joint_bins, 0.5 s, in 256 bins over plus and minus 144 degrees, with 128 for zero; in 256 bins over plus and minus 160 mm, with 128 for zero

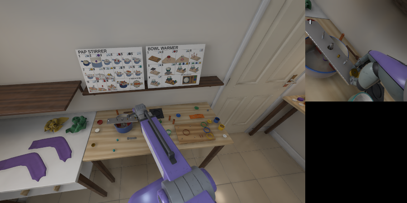R joints 2 79 33 0 -43 1, 663 -11 109, -2 0 -100, 100 -6 -2, 20, tips 14 30 122, 23 65 123, 6 64 122, -8 28 68, -16 30 58. Torso joints 708. Base. Camera 31 135 892, 66 -31 -69, -43 -90 0

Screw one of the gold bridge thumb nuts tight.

120 129 166 101 105 189 13 128 128 128 128 128 128 128 128 128 128 128 126 128 128 127 128 128 128 128
